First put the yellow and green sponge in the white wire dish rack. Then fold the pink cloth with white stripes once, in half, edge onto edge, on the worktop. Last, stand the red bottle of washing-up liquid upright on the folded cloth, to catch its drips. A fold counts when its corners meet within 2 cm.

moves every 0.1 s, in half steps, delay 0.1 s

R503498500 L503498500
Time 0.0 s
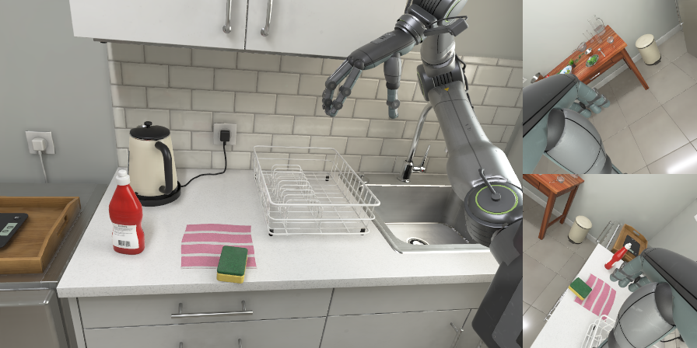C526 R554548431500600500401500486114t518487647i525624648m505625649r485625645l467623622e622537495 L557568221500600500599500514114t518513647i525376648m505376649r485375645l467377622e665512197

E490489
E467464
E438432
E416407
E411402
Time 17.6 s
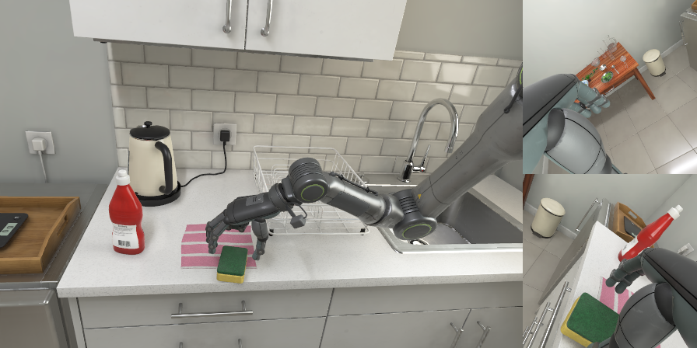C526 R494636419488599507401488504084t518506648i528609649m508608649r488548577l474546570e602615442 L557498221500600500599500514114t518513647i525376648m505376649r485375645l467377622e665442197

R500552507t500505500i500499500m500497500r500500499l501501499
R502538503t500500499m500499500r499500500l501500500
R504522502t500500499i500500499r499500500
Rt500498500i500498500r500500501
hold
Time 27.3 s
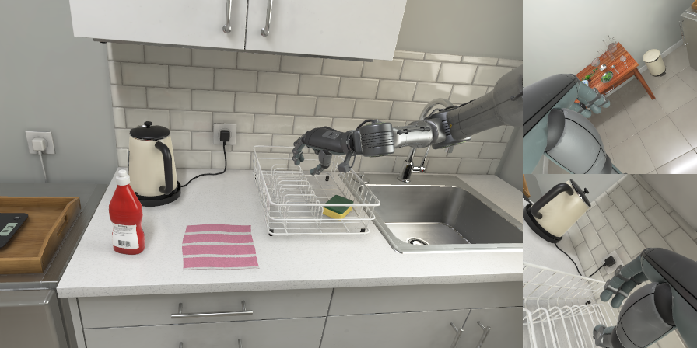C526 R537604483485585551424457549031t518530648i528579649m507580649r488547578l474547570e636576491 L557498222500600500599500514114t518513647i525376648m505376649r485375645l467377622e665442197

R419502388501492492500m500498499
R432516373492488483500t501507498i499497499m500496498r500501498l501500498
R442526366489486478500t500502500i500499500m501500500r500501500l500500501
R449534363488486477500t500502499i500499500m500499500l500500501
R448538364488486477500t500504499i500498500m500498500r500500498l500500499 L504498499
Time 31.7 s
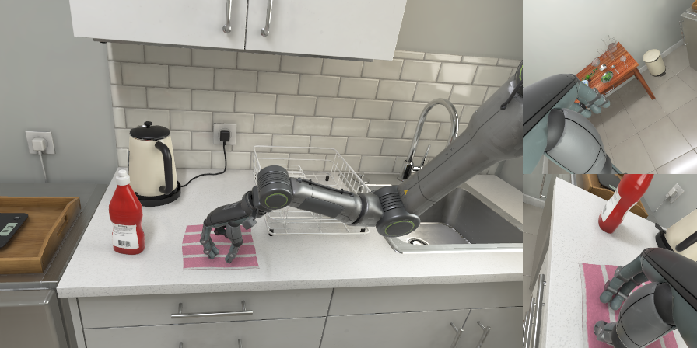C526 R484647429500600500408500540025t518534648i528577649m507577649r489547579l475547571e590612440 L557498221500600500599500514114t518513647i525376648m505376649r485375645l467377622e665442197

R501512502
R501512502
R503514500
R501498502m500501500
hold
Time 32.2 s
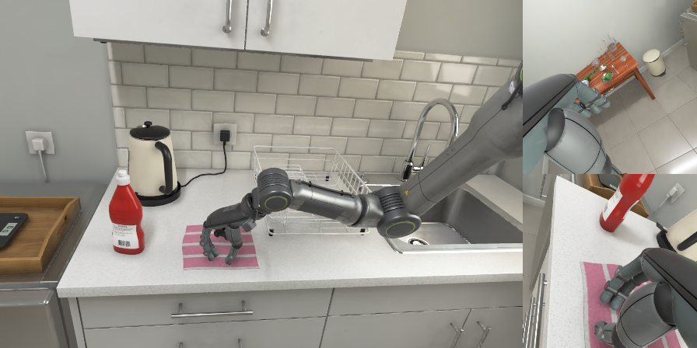C526 R484648429500600500408500540025t518534648i528577649m507577649r489547579l475547571e591612439 L558498221500600500599500514114t518513647i525376648m505376649r485375645l467377622e665442197

hold
Ri500500501
hold
hold
R504500499
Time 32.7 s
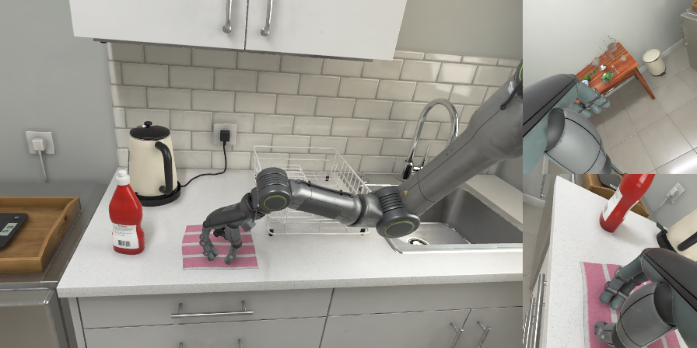C526 R484648429500600500408500540025t518534648i528577649m507577649r489547579l475547571e590612439 L557498221500600500599500514114t518513647i525376648m505376649r485375645l467377622e665442197

R505500494
R505500484
R508500471
R510500460
R511500454i501500499
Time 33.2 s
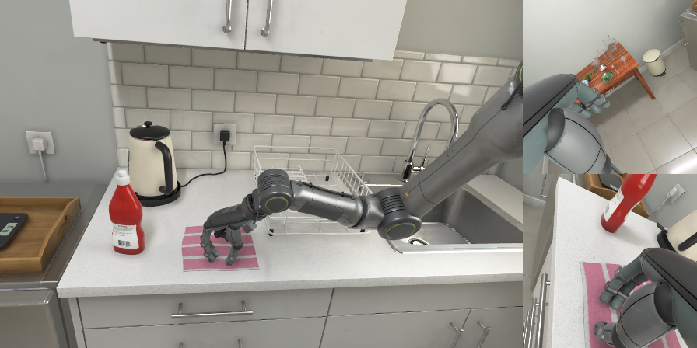C526 R485648427500600500408500540025t518534648i528577650m507577649r489547579l475547571e591613437 L557498221500600500599500514114t518513647i525376648m505376649r485375645l467377622e665442197

R511502452500502500500
R510500450
R510500453
R509500458
R508500467i499500500
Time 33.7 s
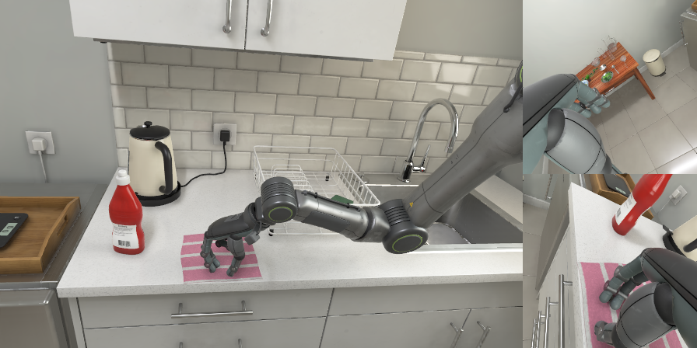C526 R487648418500600500409500541025t518534648i529577649m507577649r489547579l475547571e592616428 L557498221500600500599500514114t518513647i525376648m505376649r485375645l467377622e665442197

R504500479
hold
R502500496
hold
Rt500500501
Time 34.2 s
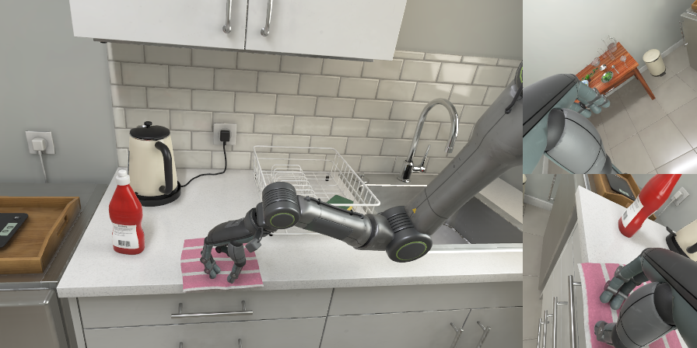C526 R487648413500600500409500541025t518534648i528577649m507577649r489547579l475547571e592618424 L557498221500600500599500514114t518513647i525376648m505376649r485375645l467377622e665442197

Rt500502500m500499500r500501499
Rt500507499i500498500m500497499r500501497l500500498
Ri500497500m500496499r500500496l501500497
Rt500504499i500498500r500500496
Rm500499500r500500497l501501497
Rt500499500r499501497
Rt500498500
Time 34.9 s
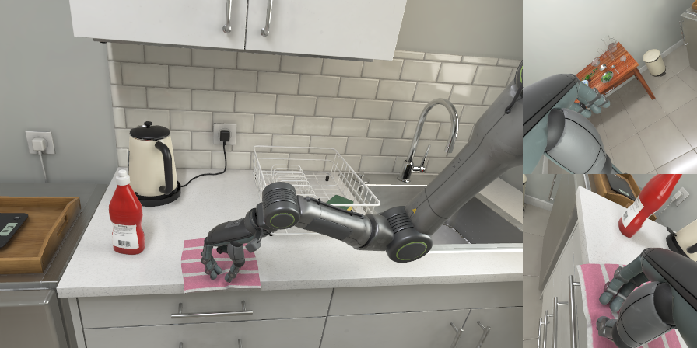C526 R487648413500600500409500541016t518540647i528575649m507574648r489548574l475547567e592618424 L557498221500600500599500514114t518513647i525376648m505376649r485375645l467377622e665442197

Rt500498501r500501500
R501494502t500498501m500501501r500500502l500500501
R501486502l500500502
R497480500502502503500t500496501i500503501m500503501r500500502
R492478496505506506500t500489501i500511501m500511501r500500502l500500502
R483482488510510513500t500481500i500518500m500518500r500500502l500500502
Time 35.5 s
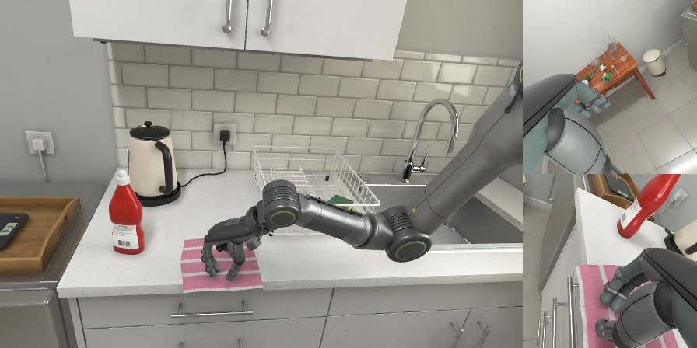C526 R487646413499600500409499541022t518536648i528577649m507576649r488549575l475548568e592617424 L557498221500600500599500514114t518513647i525376648m505376649r485375645l467377622e665442197

R474486482513516520500t500482500i500517500m500517500r500500502
R464488475516520525500t500488499r500500502l500499501
R460490473520524530500i500504500l500499501
R454490469521526532500r500499501
R453490468522526533500l501500501
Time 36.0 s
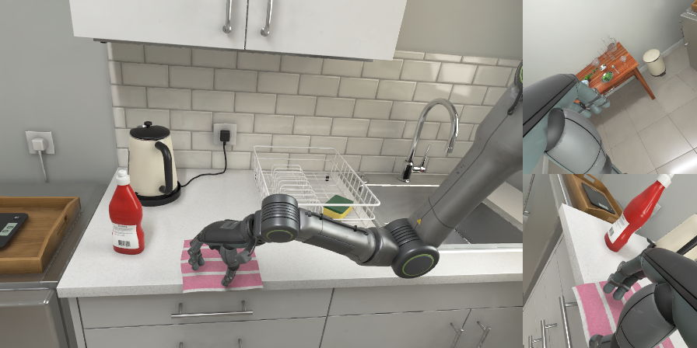C526 R480644409485598511416482551061t518516648i528596649m507595650r488548578l474547570e591619413 L557498221500600500599500514114t518513647i525376648m505376649r485375645l467377622e665442197

R457492470521526532500r500500501
R464498475520524530500
R472508479516518525500
R476516485512512519500
R484528489
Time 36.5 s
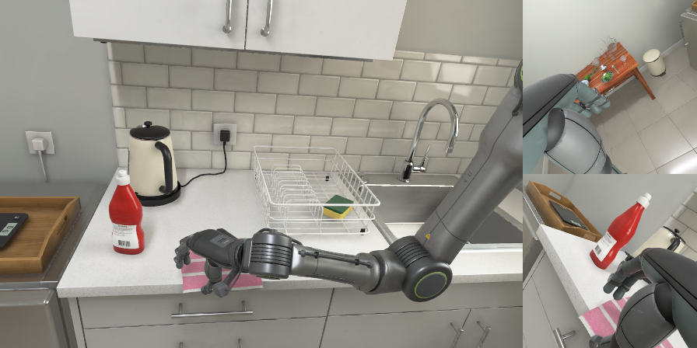C526 R471643405470592527431460560062t518516648i528596649m507595650r488548579l475547571e589619396 L557498221500600500599500514114t518513647i525376648m505376649r485375645l467377622e665442197

R491538494
R497542500
R500538500501500502500
R501528502
hold
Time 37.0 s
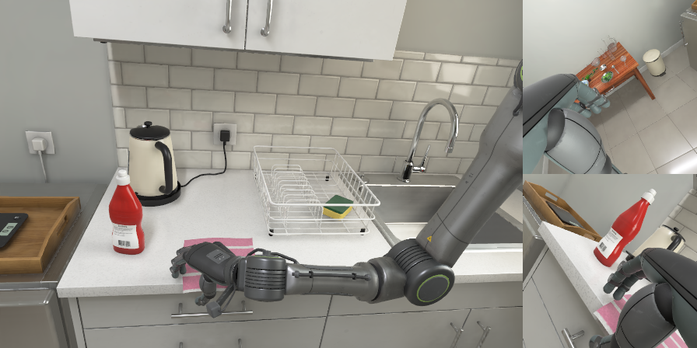C526 R469650404468590530433456560062t518516648i528596649m507595650r488548579l475547571e589619393 L557498221500600500599500514114t518513647i525376648m505376649r485375645l467377622e665442197

hold
hold
hold
R501498504t500502501i500498500m500498500
R499498506501500502500t500504500m500497499r500500499
R498498507502500503500t500501500i500499500m500498500r499500500
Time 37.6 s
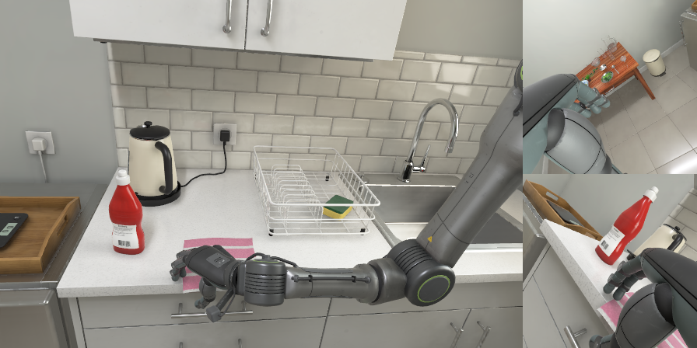C526 R469652404467590530433456560060t518516648i528595649m507594649r488548579l475547571e589619393 L557498221500600500599500514114t518513647i525376648m505376649r485375645l467377622e665442197

R498498507504500505500t500504500i500496500m500496500
R498498507504500505500t500501500i500499500m500499500
R498498507504500505500t500506499i500497499m500497499r500500498l500500499
R496496505504500505500t500502500i500497500m500497500r501500500l500499500
R498496507504500505500t500504500i500495500m500495500
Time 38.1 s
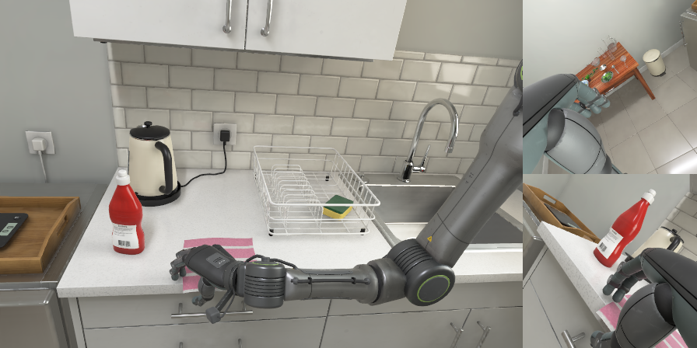C526 R468652405465588532434453559051t518522648i528591649m507590649r488548578l474547571e589619393 L557498221500600500599500514114t518513647i525376648m505376649r485375645l467377622e665442197

R496496505504500505500t500503500i500496500r500500501
Rt500504500i500495500m500495500
R498496507504500505500t500504500i500495500m500496500l500501500
Ri500495500m500495500
R501496504t500504500i500495500m500496500
